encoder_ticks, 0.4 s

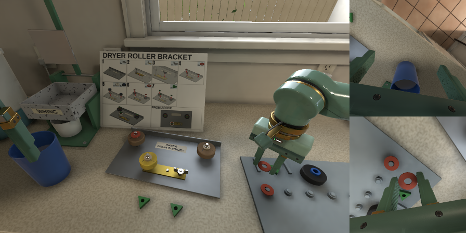R joints 117 82 -103 134 -121 111 -103, 355 -338 977, 0 0 -100, 88 48 0, 31. L joints 131 47 -94 113 159 -123 109, 417 201 1125, 0 0 -100, 0 100 0, 110. Torso joints 280. Base. Head -18 36. Camera 173 -27 1331, 77 -25 -59, -31 -95 0
3382,2978,881,3568,668,3317,873,31,3535,2587,978,3335,3858,654,3294,110,280,0,0,2048,1842,2458

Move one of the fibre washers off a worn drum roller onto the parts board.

3368,3142,882,3639,611,3356,763,21,3535,2587,978,3334,3858,654,3294,110,280,0,0,2048,1842,2459
